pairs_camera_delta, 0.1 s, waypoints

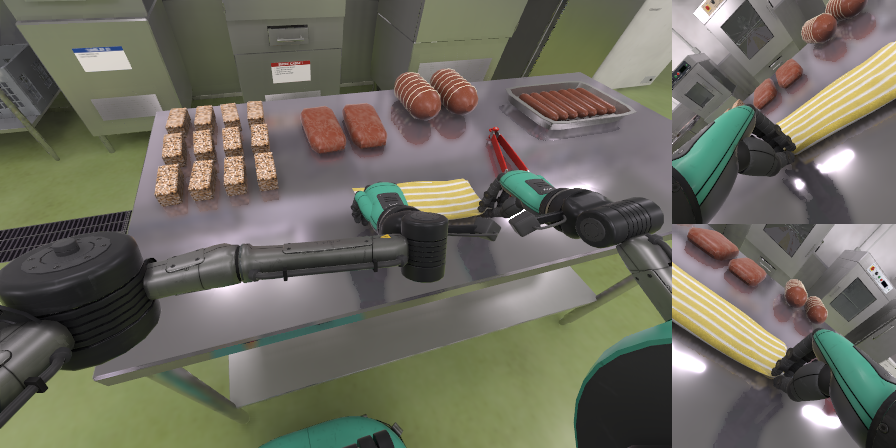R 302 -30 568, -8 35 93, -14 -93 33, 0, tips 15 41 125, 23 50 125, 4 51 125, -13 47 122, -27 49 110. L 82 -7 540, -8 34 93, 14 93 -33, 0, tips 15 -41 125, 23 -52 126, 4 -51 125, -13 -47 122, -28 -49 110. Camera 427, 4 -64 -76

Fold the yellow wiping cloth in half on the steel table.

R: position x=+0 y=+1 z=+1 rotation rx=-0.8 ry=-0.1 rz=-0.1 thumb thumb_x=+3 thumb_y=+23 thumb_z=-10 index index_x=-4 index_y=-12 index_z=-5 middle middle_x=+1 middle_y=-7 middle_z=-3 ring ring_x=+0 ring_y=+1 ring_z=+0 little little_x=-1 little_y=+1 little_z=+0 | L: position x=-2 y=+1 z=+2 rotation rx=-0.1 ry=-0.1 rz=+0.1 thumb thumb_x=+3 thumb_y=-24 thumb_z=-10 index index_x=-4 index_y=+15 index_z=-6 middle middle_x=+1 middle_y=+5 middle_z=-3 ring ring_x=+0 ring_y=-1 ring_z=+0 little little_x=+1 little_y=-1 little_z=+0
